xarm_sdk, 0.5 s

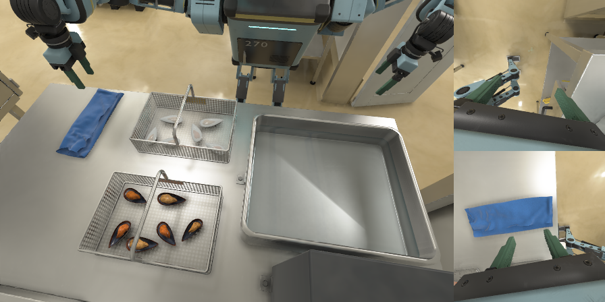R 494 -580 1044, 0 -1 -100, -100 -6 1, 59. L 265 419 955, -4 -21 -98, 98 -19 0, 110. Camera 987 -37 1514, -52 -9 -85, -15 99 -1
right.set_servo_cartesian([493.6, -580.3, 1043.6, 179.7, -0.8, -86.4])
right.set_gripper_position(452)
left.set_servo_cartesian([265.3, 418.9, 955.4, 179.7, 12.4, 79.1])
left.set_gripper_position(850)

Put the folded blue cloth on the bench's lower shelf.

right.set_servo_cartesian([494.9, -581.2, 1042.3, 180.1, 0.0, -89.5])
left.set_servo_cartesian([265.1, 419.0, 955.4, 179.7, 12.4, 79.1])
